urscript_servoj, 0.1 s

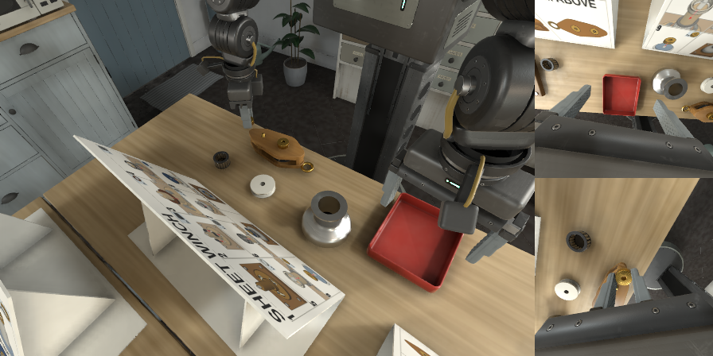R joints 116 7 -126 111 -51 13 -124, 466 -88 78, 0 0 -100, -72 -70 0, 26. L joints 121 44 -116 98 -84 21 140, 524 372 192, 0 0 -100, 0 -100 0, 110. Torso joints 723. Base. Camera 795 387 546, -39 -50 -78, -73 68 -8
servoj([2.0209, 0.1213, -2.1984, 1.9375, -0.8947, 0.2323, -2.1632]) # right
rq_move(194) # right
servoj([2.1140, 0.7757, -2.0262, 1.7112, -1.4606, 0.3667, 2.4387]) # left
rq_move(0) # left
set_torso([0.723])
set_base([0.000, 0.000, 0.0000])

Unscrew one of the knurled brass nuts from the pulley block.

servoj([2.0100, 0.1513, -2.1905, 1.9425, -0.9159, 0.2230, -2.0130]) # right
rq_move(255) # right
set_base([0.000, 0.000, -0.0001])
